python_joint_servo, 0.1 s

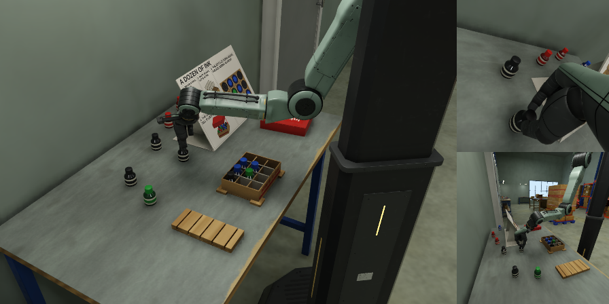R joints -78 17 76 -35 -79 70, 301 526 66, 0 0 -100, 99 17 0, 9, tips 19 35 149, 21 74 150, 8 53 88, -14 48 79. Torso joints 839. Base. Camera -911 483 842, 82 -8 -56, -11 -99 -1
arm.servo_j([-1.360, 0.293, 1.332, -0.603, -1.387, 1.228])
arm.gripper.move(0.009)
arm.move_thumb(0.019, 0.035, 0.149)
arm.move_index(0.021, 0.074, 0.150)
arm.move_middle(0.008, 0.053, 0.088)
arm.move_ring(-0.014, 0.048, 0.079)
torso.move(0.839)
base.move(0.000, 0.000, 0.000)

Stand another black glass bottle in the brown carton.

arm.gripper.move(0.000)
arm.move_thumb(0.021, 0.050, 0.145)
arm.move_index(0.024, 0.059, 0.146)
arm.move_middle(0.008, 0.053, 0.085)
arm.move_ring(-0.014, 0.048, 0.075)
